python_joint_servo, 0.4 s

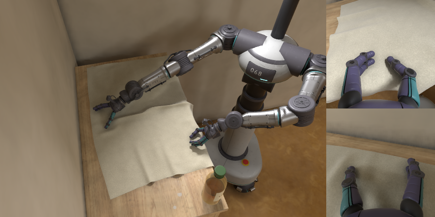R joints 85 24 -36 13 -125 12 -111, 556 -473 892, 78 -43 -45, -45 -89 7, 83, tips 0 -51 96, 8 49 97, -8 49 97. L joints 91 6 72 75 51 23 -51, 461 -112 892, 56 -64 -53, -81 -54 -21, 20, tips 0 16 96, 8 -15 97, -8 -15 97. Torso joints 266. Camera 1003 78 1790, -54 -32 -78, -51 86 0
right.servo_j([1.480, 0.419, -0.627, 0.232, -2.190, 0.211, -1.931])
right.gripper.move(0.083)
right.move_thumb(0.000, -0.051, 0.096)
right.move_index(0.008, 0.049, 0.097)
right.move_middle(-0.008, 0.049, 0.097)
left.servo_j([1.589, 0.103, 1.258, 1.301, 0.883, 0.398, -0.887])
left.gripper.move(0.020)
left.move_thumb(0.000, 0.016, 0.096)
left.move_index(0.008, -0.015, 0.097)
left.move_middle(-0.008, -0.015, 0.097)
torso.move(0.266)

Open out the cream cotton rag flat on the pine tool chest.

right.servo_j([1.477, 0.419, -0.631, 0.230, -2.191, 0.212, -1.924])
right.move_thumb(0.000, -0.049, 0.096)
right.move_middle(-0.008, 0.047, 0.098)
left.servo_j([1.580, 0.083, 1.251, 1.223, 0.890, 0.378, -0.890])
